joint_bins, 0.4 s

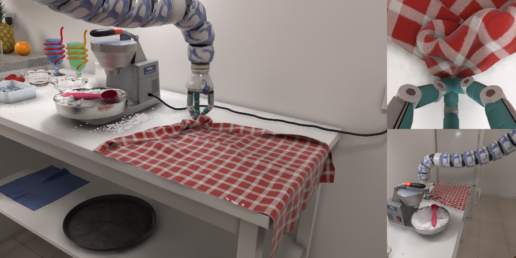R joints 48 15 -26 8 -33 -30 -111, 812 -293 15, 1 0 -100, -26 97 0, 0, tips 0 -6 146, 5 3 146, -6 3 146. Torso joints 755. Camera -137 -893 406, 78 51 -36, 56 -83 3

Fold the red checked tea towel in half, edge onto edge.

124 130 130 126 133 129 133 94 128 137 118 117 123 113 138 122 113 128
